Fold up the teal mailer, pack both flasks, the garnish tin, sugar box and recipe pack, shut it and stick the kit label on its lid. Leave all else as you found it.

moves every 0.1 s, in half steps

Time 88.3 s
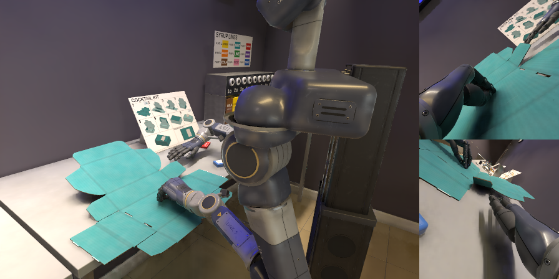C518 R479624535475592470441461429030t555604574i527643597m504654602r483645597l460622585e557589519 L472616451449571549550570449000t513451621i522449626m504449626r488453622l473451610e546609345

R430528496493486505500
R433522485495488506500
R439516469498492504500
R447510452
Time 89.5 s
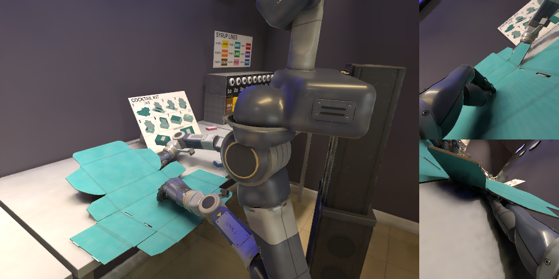C518 R447630508473589462449454427030t555604574i527643597m504654602r483645597l460622585e536590512 L472616451450571549550570449000t513451621i522449626m504449626r488453622l473451610e546609345

R491488487498498502500
R491482489498498502500
R487476487498498502500
R488474485496498502500
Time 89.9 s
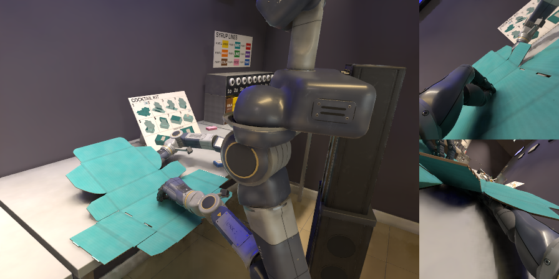C518 R444627505473588460451452427030t555604574i527643597m504654602r483645597l460622585e535589512 L472616451450571549550570449000t513451621i522449626m504449626r488453622l473451610e546609345

R490474483496496504500
R492474479496496504500e500496504
R495476475496496504500t503500500
R497478475496494502500
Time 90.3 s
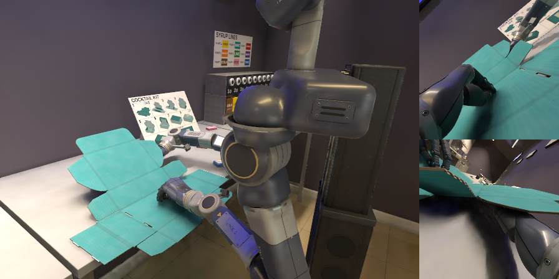C518 R442621500472586457454448428030t556603574i527643597m504654602r483645597l460622585e534589512 L472616451450571549550570449000t513451621i522449626m504449626r488453622l473451610e546609345

R499480474498494502500t501500500
R499480472500496502500t498501500
R499482472500496500500
R503480472500494500500
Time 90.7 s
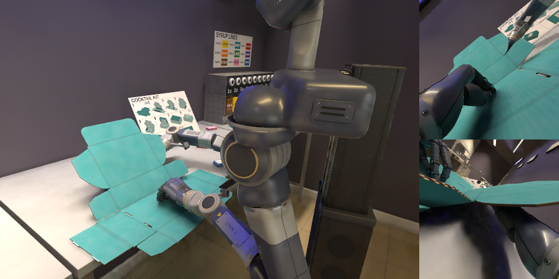C518 R442617494473585455457447426029t555604575i527643597m504654602r483645597l460622585e534590511 L472616451450571549550570449000t513451621i522449626m504449626r488453622l473451610e546609345

R505480470500494500500
R509482473500494500500t501500499
R513480475500492500500t502500499
R517480476498492500500
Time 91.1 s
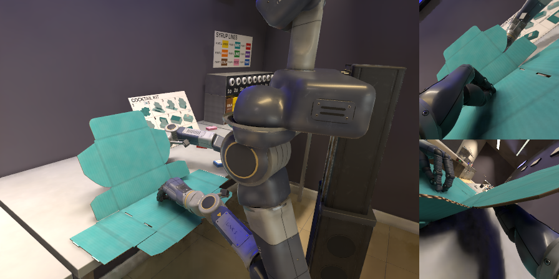C518 R444613489475585454461448424029t553604575i527643597m504654602r483645597l460622585e535591511 L472616451450571549550570449000t513451621i522449626m504449626r488453622l473451610e546609345

R520482478500494500500t503500499
R524484478500494500500t503500499
R524486478500492500500
R524490478500492500500t501500499
